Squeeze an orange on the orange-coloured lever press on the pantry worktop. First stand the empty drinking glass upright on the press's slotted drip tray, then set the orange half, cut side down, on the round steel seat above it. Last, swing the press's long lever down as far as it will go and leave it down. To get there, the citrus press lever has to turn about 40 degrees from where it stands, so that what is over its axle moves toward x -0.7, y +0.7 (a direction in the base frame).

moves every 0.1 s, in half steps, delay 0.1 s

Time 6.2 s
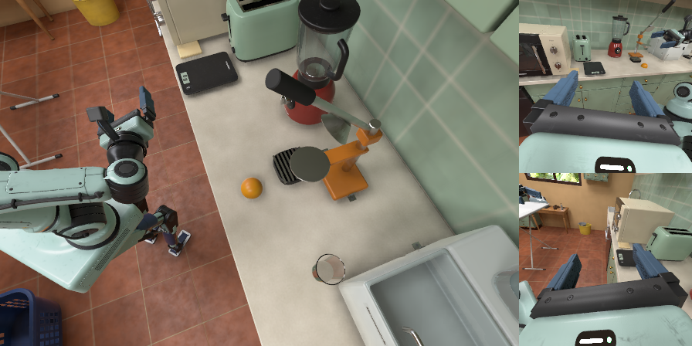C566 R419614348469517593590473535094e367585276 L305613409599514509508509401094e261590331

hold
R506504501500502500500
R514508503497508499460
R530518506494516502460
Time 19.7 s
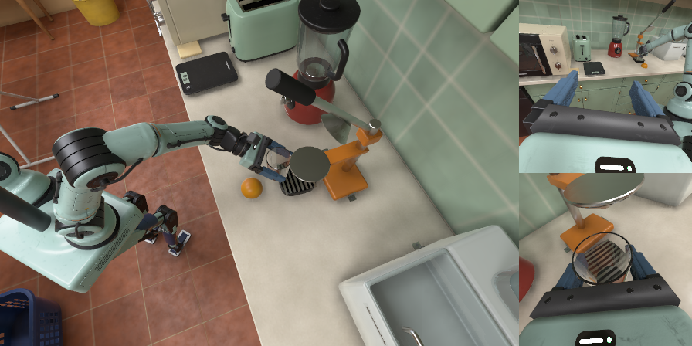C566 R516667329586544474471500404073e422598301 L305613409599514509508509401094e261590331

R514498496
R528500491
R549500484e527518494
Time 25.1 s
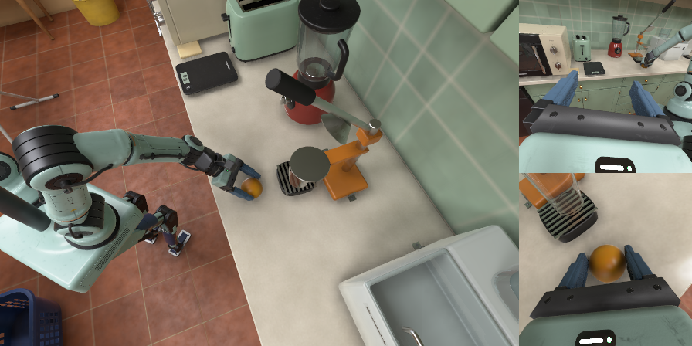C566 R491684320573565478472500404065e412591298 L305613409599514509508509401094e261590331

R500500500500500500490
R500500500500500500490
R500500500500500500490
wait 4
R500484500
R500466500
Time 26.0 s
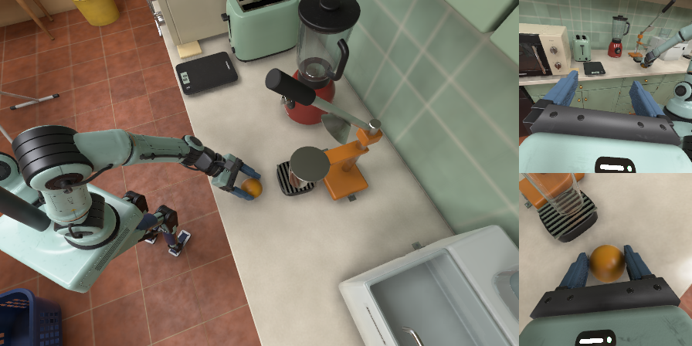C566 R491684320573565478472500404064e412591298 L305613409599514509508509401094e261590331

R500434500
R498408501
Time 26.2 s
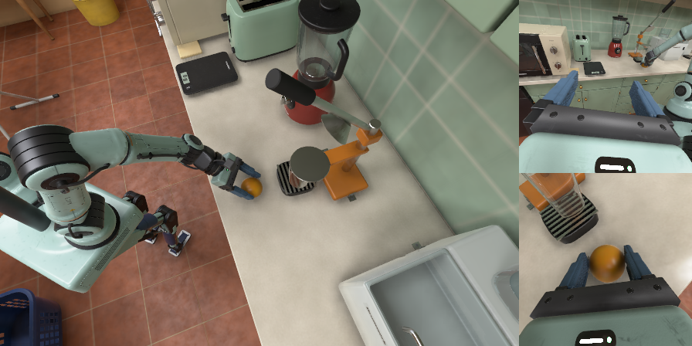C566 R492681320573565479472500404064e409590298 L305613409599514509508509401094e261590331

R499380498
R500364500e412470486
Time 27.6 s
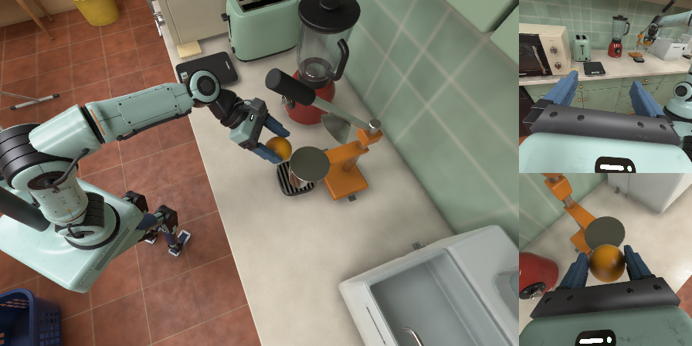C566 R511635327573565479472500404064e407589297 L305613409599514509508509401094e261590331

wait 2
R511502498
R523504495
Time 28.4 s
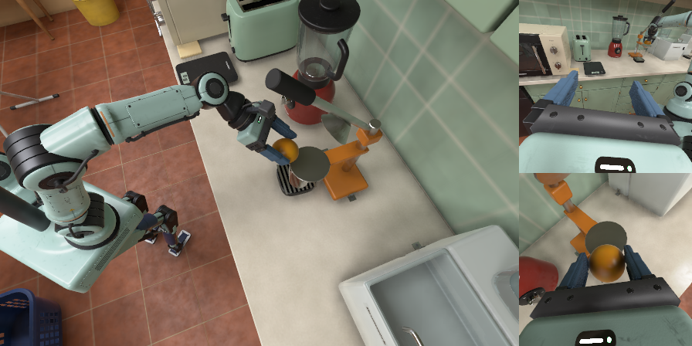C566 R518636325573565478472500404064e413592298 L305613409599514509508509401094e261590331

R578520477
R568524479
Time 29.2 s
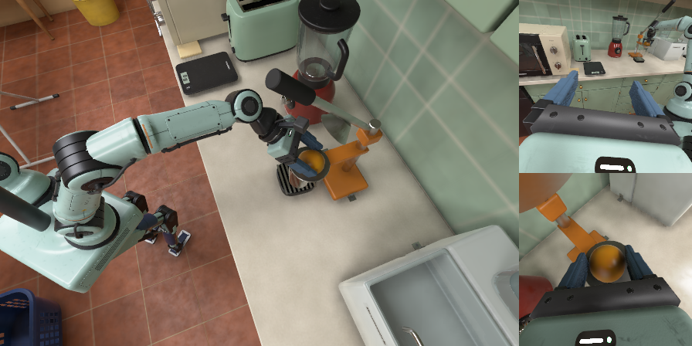C566 R532642321573565479472500404094e422598300 L305613409599514509508509401094e261590331

hold
hold
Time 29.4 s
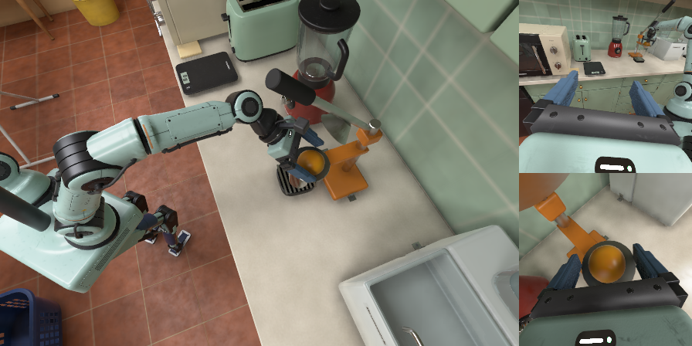C566 R532642321573565479472500404094e422598300 L305613409599514509508509401094e261590331

hold
R489494505
R474488508
R448476515
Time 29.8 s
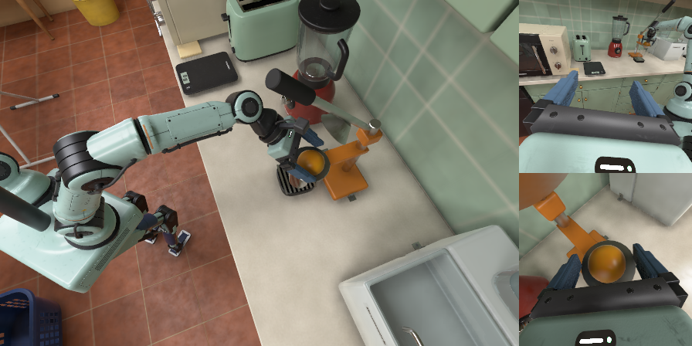C566 R531642321573565479472500404094e421597300 L305613409599514509508509401094e261590331

R423466522500498500500
R400458530499496496500
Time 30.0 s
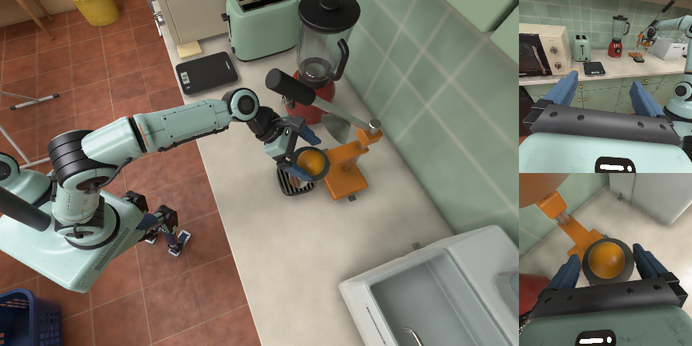C566 R527640322573565479472500404094e417594299 L305613409599514509508509401094e261590331

R385452533500494493500
R380442532499490488500
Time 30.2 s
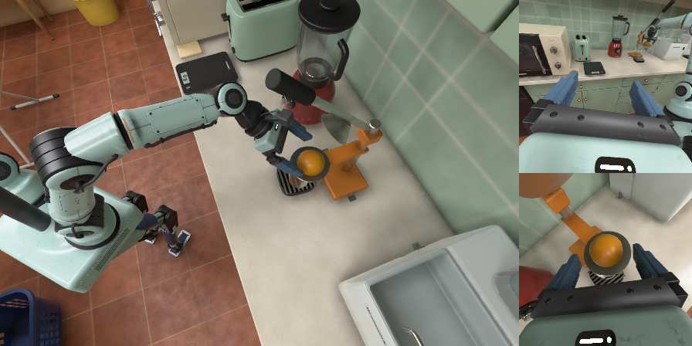C566 R520637325574564479473500404094e410591298 L305613409599514509508509401094e261590331

R379430527500486486500
R391412517501482480500e372462470
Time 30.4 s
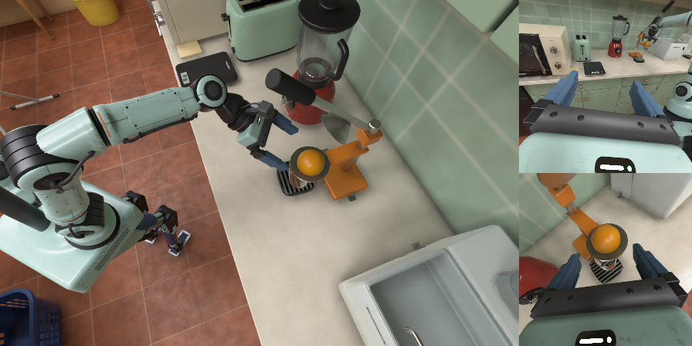C566 R511632327577562481476501403094e402587296 L305613409599514509508509401094e261590331

R407396504502480477471
R428380490502476474500
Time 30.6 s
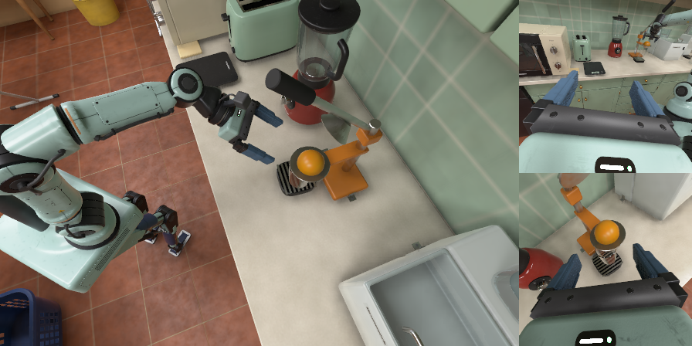C566 R502626329581557485480502402094e392584293 L305614409599514509508509401094e261590331

R449370477503476472500
R470362465504474473500
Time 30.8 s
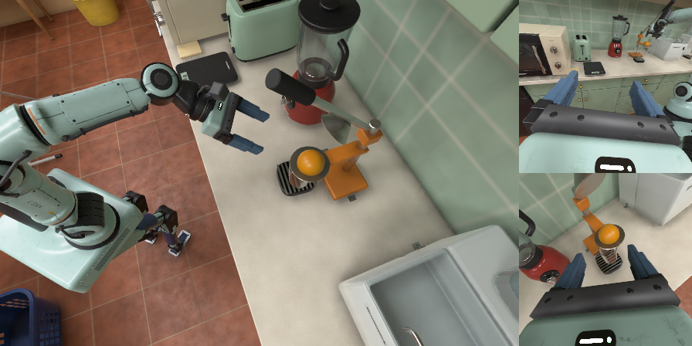C566 R497617328585552491487504401065e383583290 L305614409599514509508509401094e261590331

R486360457506474472500
R498358453506474472500
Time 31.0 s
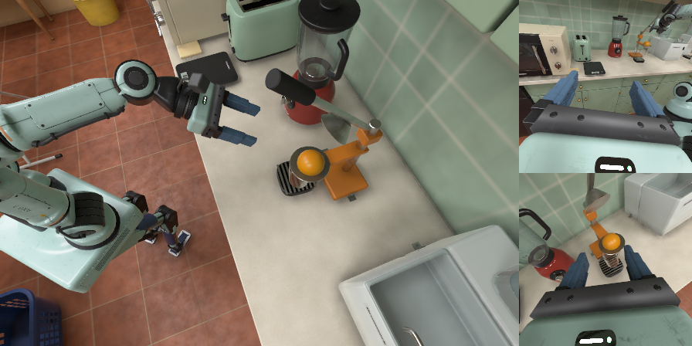C566 R494606325589545497494506400065e378583286 L305613409599514509508509401094e261590331

R505358449508474473500
R507360450508474473500
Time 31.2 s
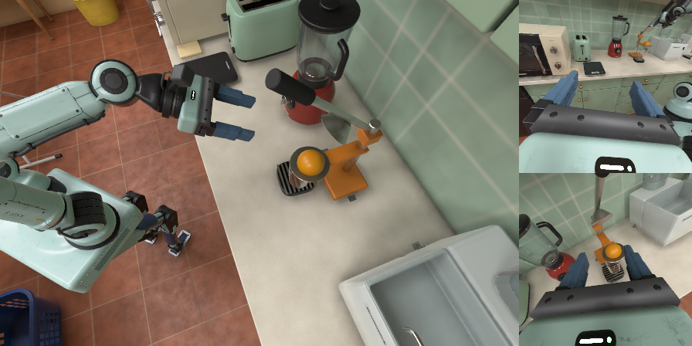C566 R494595322592539504501507400065e376584281 L305613409599514509508509401094e261590331

R509362448511476473500
R508376454511478476500
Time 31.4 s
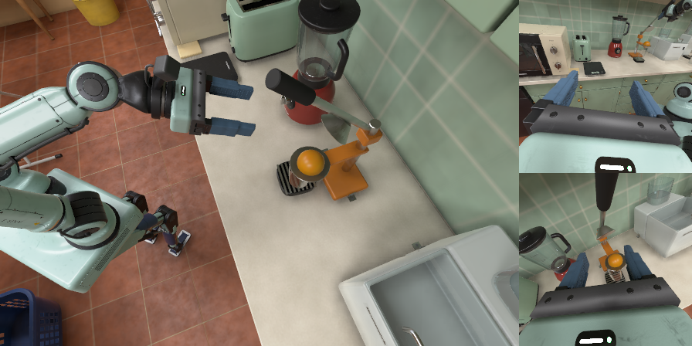C566 R494585318594532512509509401065e376585275 L305613409599514509508509401094e261590331

R507392460508480480500
R503420469507486486500
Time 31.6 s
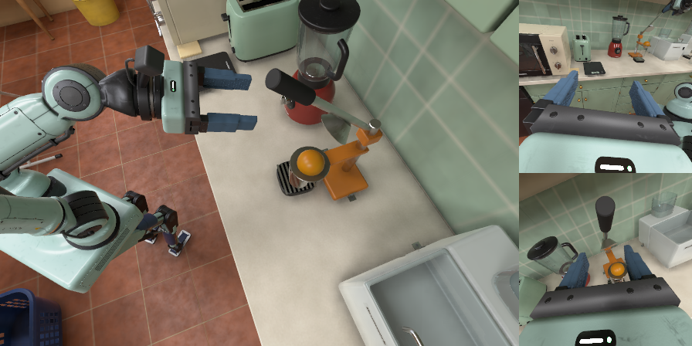C566 R495575315595526518515512402065e378586270 L305613409599514509508509401094e261590331

R503446479505490489500
R501468487
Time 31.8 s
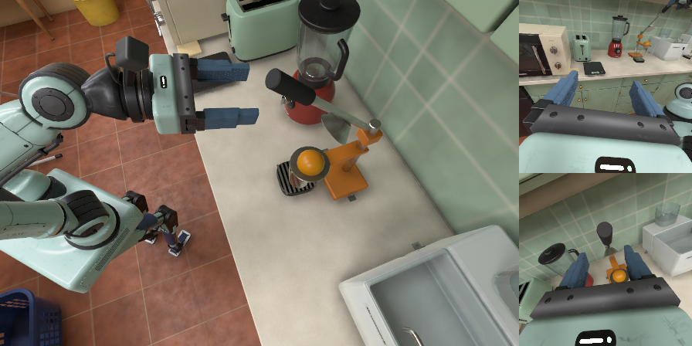C566 R495569312595522522520513403065e379587268 L305613409599514509508509401094e261590331

R501482494
R501492497501498497500
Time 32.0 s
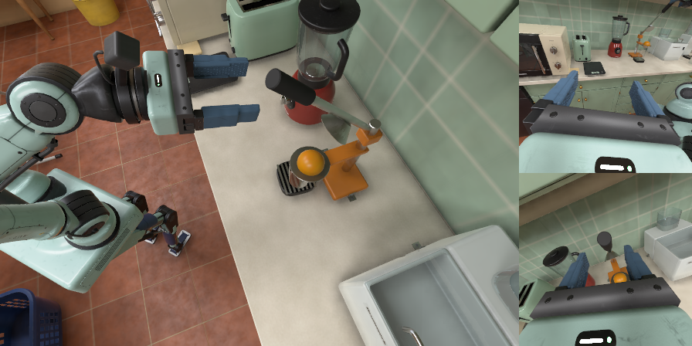C566 R495566311595520524522513403065e380587267 L305613409599514509508509401094e261590331

hold
hold
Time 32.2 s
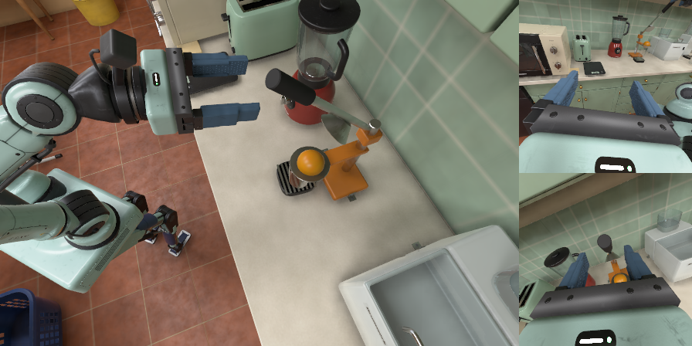C566 R496566311595520524522513403065e380588267 L305613409599514509508509401094e261590331

hold
R514502503
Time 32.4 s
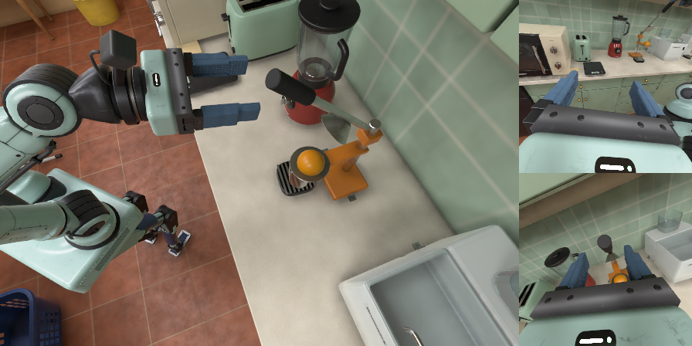C566 R496566311595519525522513403065e380588267 L305613409599514509508509401094e261590331

R530506509e519494518
R558514515
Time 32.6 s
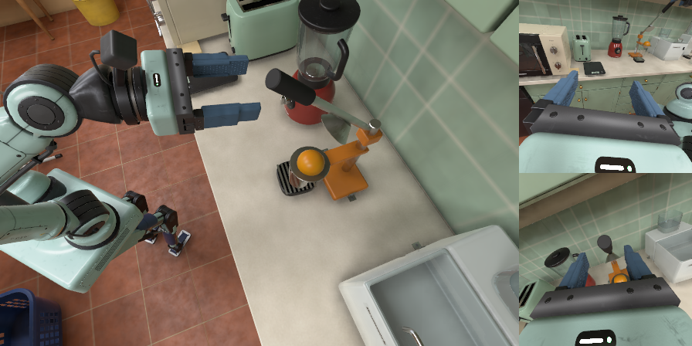C566 R497566311595519525522513403065e381587267 L305613409599514509508509401094e261590331

R581520521
R586522522
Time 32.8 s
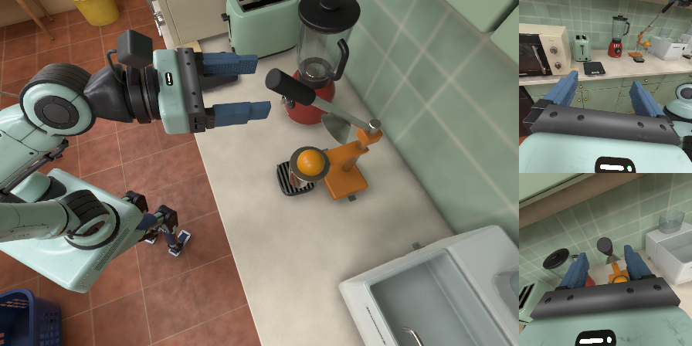C566 R502567313595520525522513403065e385587270 L305613409599514509508509401094e261590331

R582520522
R564514517
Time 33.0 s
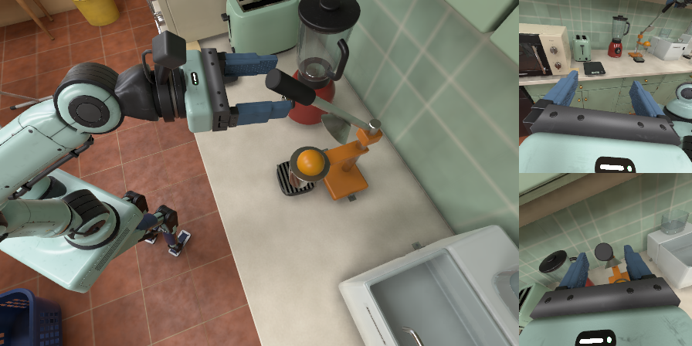C566 R509569314595520525522513403065e390587273 L305613409599514509508509401094e261590331

R548510514
R529506507
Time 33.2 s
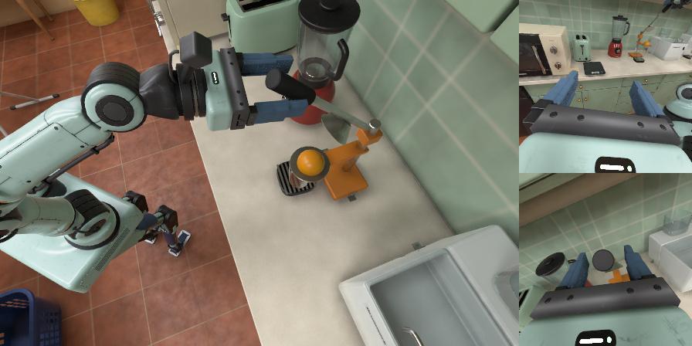C566 R513570316595520525522513403065e394587275 L305613409599514509508509401094e261590331

R517502503
hold
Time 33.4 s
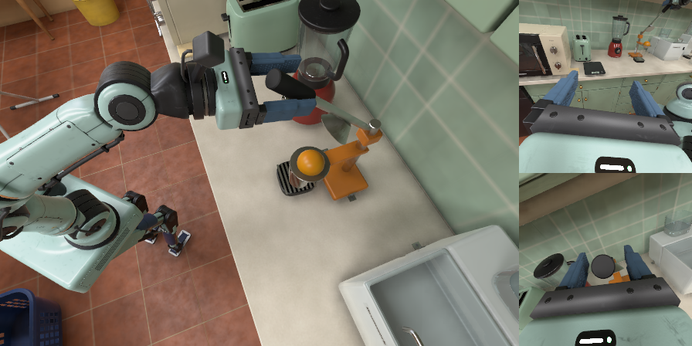C566 R515570316595520525522513403065e395587276 L305613409599514509508509401094e261590331

R503500501502500499460
R500500500502500499460
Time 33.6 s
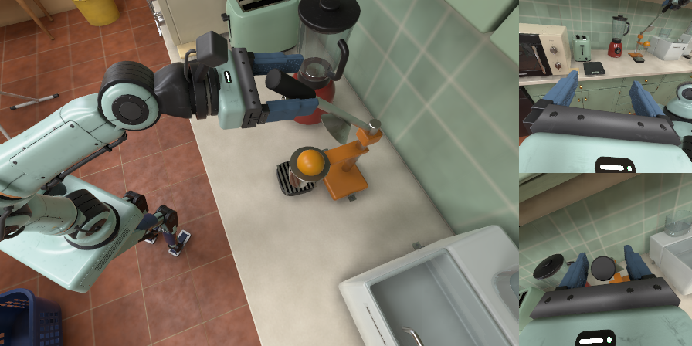C566 R515570316595519525522513403060e395587276 L305613409599514509508509401094e261590331

R500500500500500500460
R498500501500500500468
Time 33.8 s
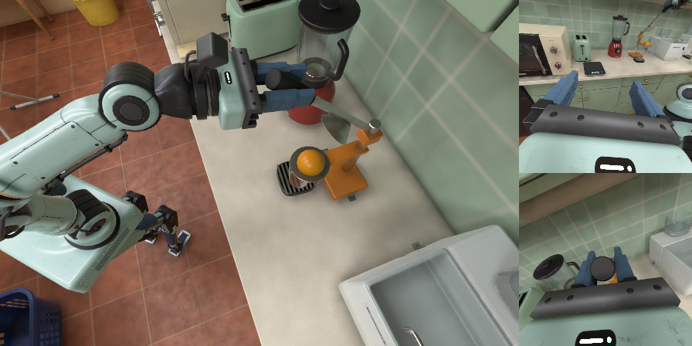C566 R515570316595519525522513403032e395587276 L305613409599514509508509401094e261590331

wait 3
R491508497
R479520494501500497500
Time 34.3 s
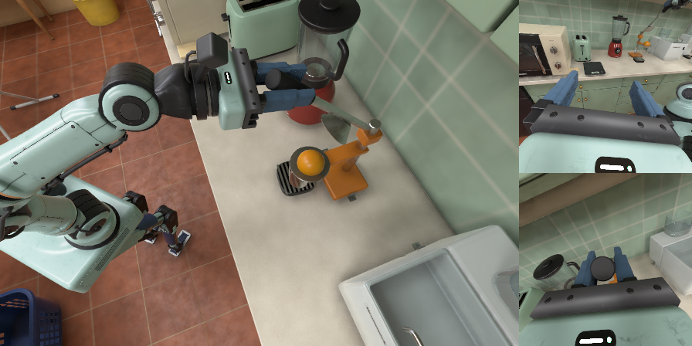C566 R515570316595519525522513403032e395587276 L305613409599514509508509401094e261590331

R461540485504498495500
R446560480504498492500
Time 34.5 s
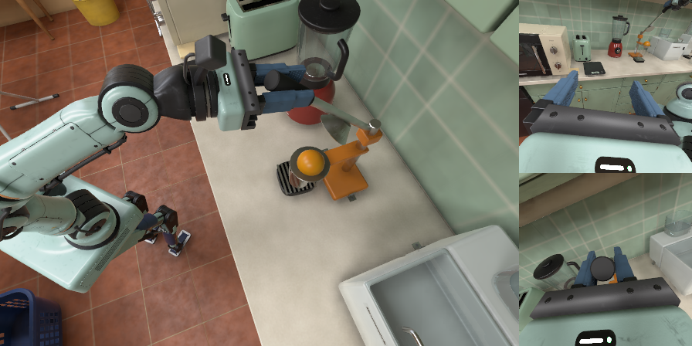C566 R514572316595518525523514404032e392587274 L305613409599514509508509401094e261590331

R437576477504496492500
R431588476504496492500
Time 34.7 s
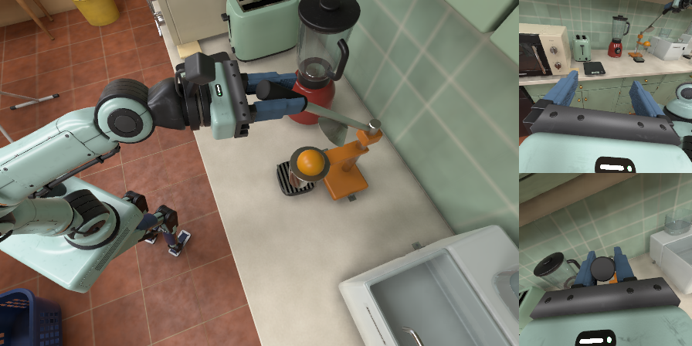C566 R510576314595515526524515404032e385586272 L305613409599514509508509401094e261590331

R434596476506496494500
R437602477507496493500
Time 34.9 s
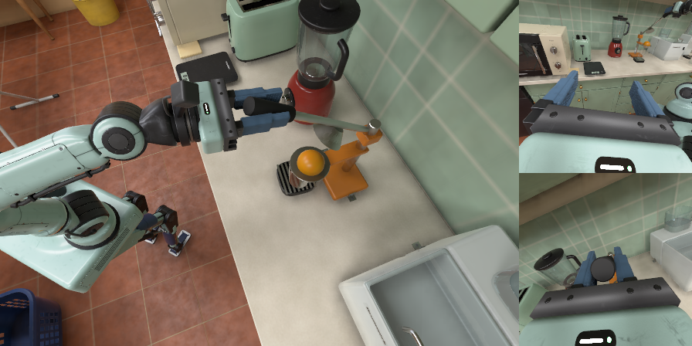C566 R505582312596512527525515404032e377585272 L305613409599514509508509401094e261590331

R441606479507496493500e421488562
R447608482504496492500e440490566
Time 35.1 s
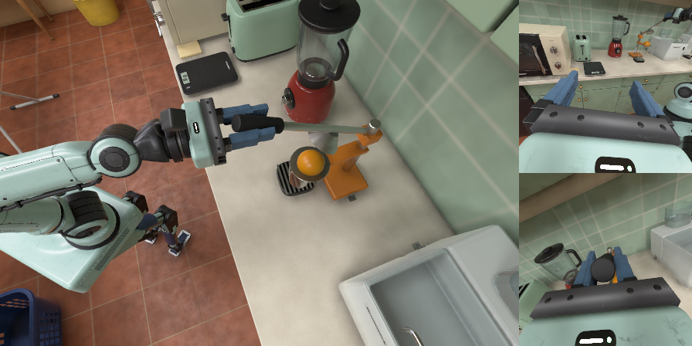C566 R500589311595509529527516405032e369584277 L305613409599514509508509401094e261590331

R453610483504496492500
R460610486504496492500
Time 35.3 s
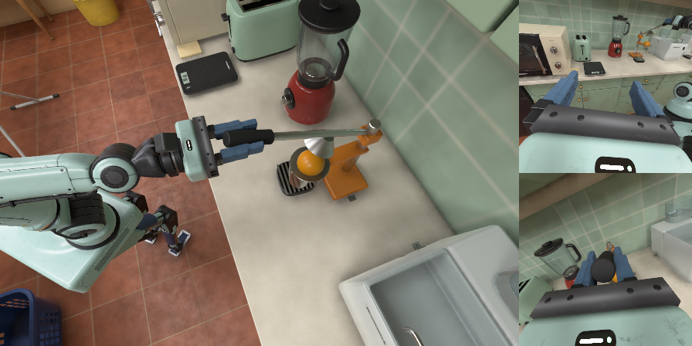C566 R495598309595506530529517406032e365584282 L305613409599514509508509401094e261590331

R465608487504496492500
R472602490504496492500
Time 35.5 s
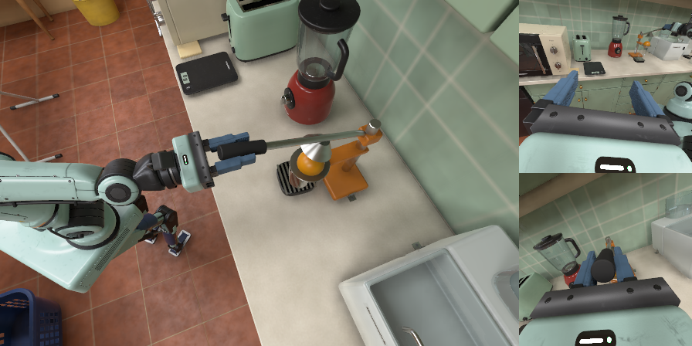C566 R492606308595503531530518406032e364583286 L305613409599514509508509401094e261590331

R481586493
R487570494502498496500
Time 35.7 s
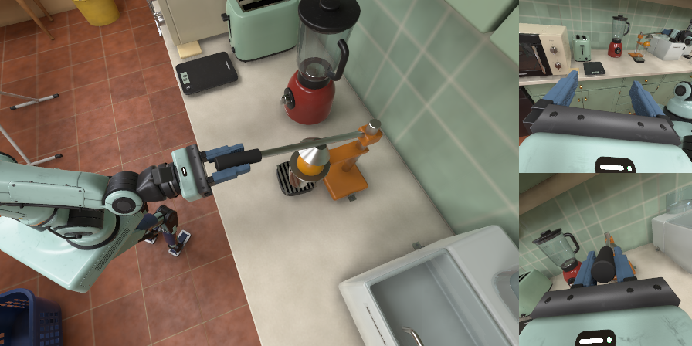C566 R490613307595500532532518407032e366583288 L305613409599514509508509401094e261590331

R493554497
R494544499502498499500
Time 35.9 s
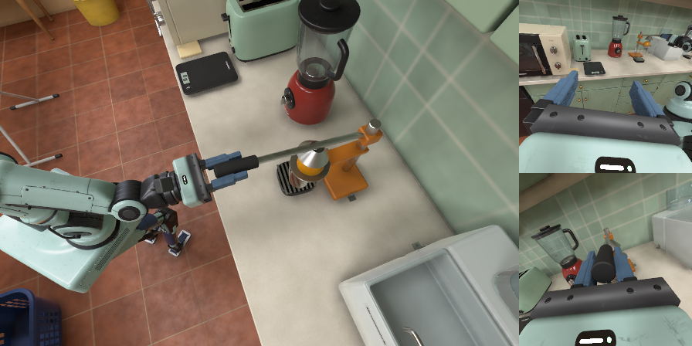C566 R488618307594498533533518407032e368583288 L305613409599514509508509401094e261590331

R496536498
R497532499502500499500
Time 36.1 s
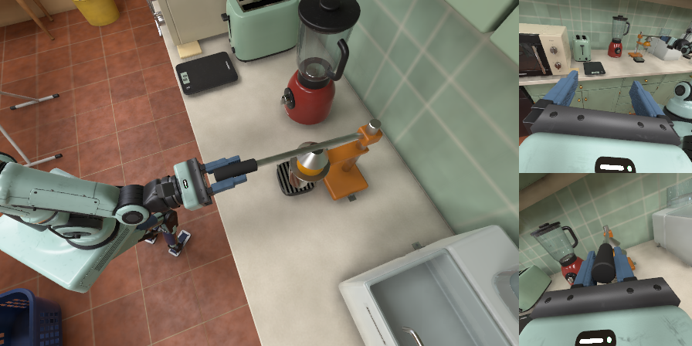C566 R488622307594497533533518407032e370583288 L305613409599514509508509401094e261590331

R500522500
R500514500500500500500
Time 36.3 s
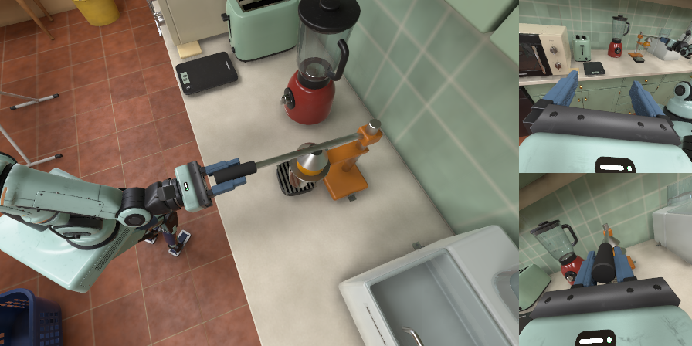C566 R487624307594496533533519408032e372582289 L305613409599514509508509401094e261590331

hold
hold
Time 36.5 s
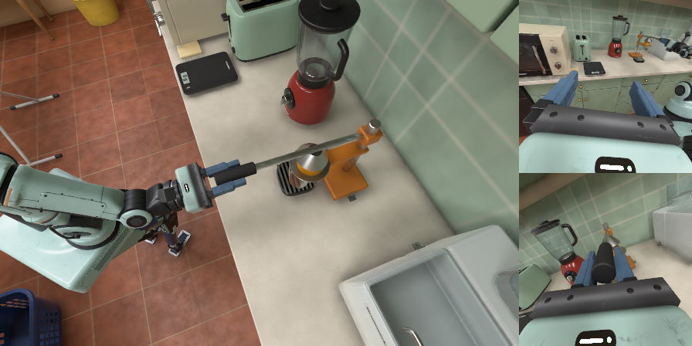C566 R487624307594496533534519408032e372582289 L305613409599514509508509401094e261590331

hold
hold
